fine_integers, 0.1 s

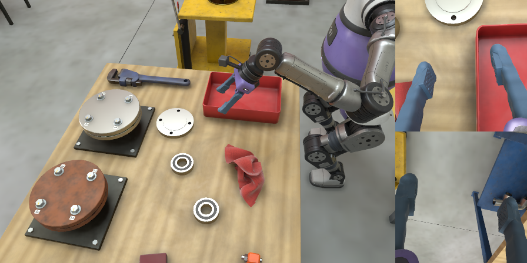R 445 5 200, 0 0 -100, 0 100 0, 100. L 556 576 121, 58 6 -81, 21 -98 7, 70. Camera 455 1271 809, 17 -62 -77, -98 -20 -6
44523,543,20009,-12,-31412,1,10000,55628,57558,12089,29663,3479,9595,7028

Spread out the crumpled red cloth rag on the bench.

44506,563,20050,-4,-31412,-1,10000,55063,59715,12510,30321,4681,9296,7028
